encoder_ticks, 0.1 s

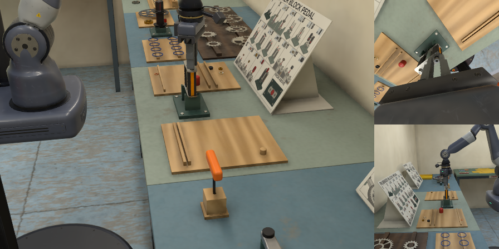R joints 2 29 92 0 59 22, 483 -15 1004, 0 0 -100, -41 -91 0, 17. Torso joints 540. Base. Camera 295 -1205 1456, 13 87 -47, 99 -15 -2
2072,2379,3096,2048,2717,2298,17,540,0,0,2048

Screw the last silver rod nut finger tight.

2071,2379,3098,2047,2716,1999,17,540,0,0,2048
